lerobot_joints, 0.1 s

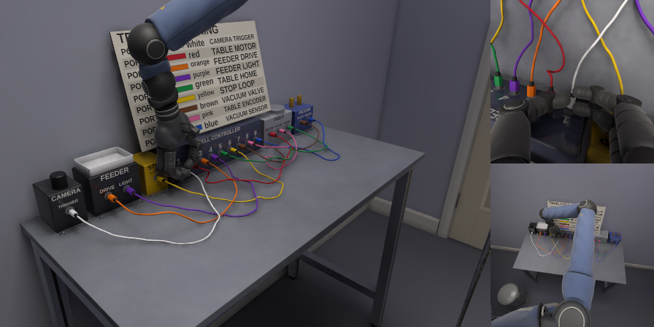R joints 94 27 -124 82 -72 3 70, 827 -285 44, -7 -24 -97, 25 94 -25, 2, tips 0 -14 159, 15 9 160, -15 11 161. Torso joints 790. Camera 330 552 505, 33 -85 -41, -93 -36 0
{"j1.pos": 93.9, "j2.pos": 26.6, "j3.pos": -124.0, "j4.pos": 81.7, "j5.pos": -72.2, "j6.pos": 3.3, "j7.pos": 69.7, "grip.pos": 1, "thumb_x.pos": 0.0, "thumb_y.pos": -14.0, "thumb_z.pos": 159.0, "index_x.pos": 15.2, "index_y.pos": 9.5, "index_z.pos": 160.1, "middle_x.pos": -15.2, "middle_y.pos": 11.2, "middle_z.pos": 160.9, "t1.pos": 790.0}

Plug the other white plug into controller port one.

{"j1.pos": 93.8, "j2.pos": 26.3, "j3.pos": -124.0, "j4.pos": 80.2, "j5.pos": -72.1, "j6.pos": 3.7, "j7.pos": 68.8, "grip.pos": 0, "thumb_x.pos": 0.0, "thumb_y.pos": 2.7, "thumb_z.pos": 147.8, "index_x.pos": 15.2, "index_y.pos": -3.6, "index_z.pos": 152.1, "middle_x.pos": -15.2, "middle_y.pos": -4.0, "middle_z.pos": 151.7, "t1.pos": 790.0}
